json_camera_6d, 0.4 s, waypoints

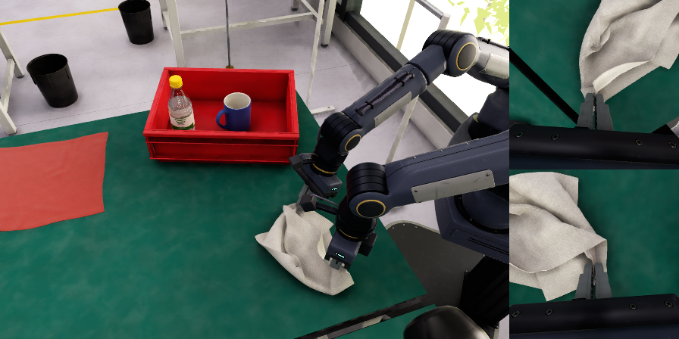R 119 88 957, -30 75 58, -50 -65 58, 3. L 166 184 769, -7 68 73, 47 -63 62, 2. Camera 791, 1 -67 -75
{"right": {"position": [0.119, 0.088, 0.957], "rotation": [-0.814, 0.115, -0.569, -0.496, -0.648, 0.578], "gripper": 0.003}, "left": {"position": [0.166, 0.184, 0.769], "rotation": [-0.881, -0.384, 0.277, 0.469, -0.626, 0.623], "gripper": 0.002}}

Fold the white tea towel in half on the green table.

{"right": {"position": [0.119, 0.089, 0.959], "rotation": [-0.814, 0.116, -0.570, -0.497, -0.647, 0.578], "gripper": 0.003}, "left": {"position": [0.166, 0.184, 0.769], "rotation": [-0.881, -0.384, 0.277, 0.469, -0.626, 0.623], "gripper": 0.004}}
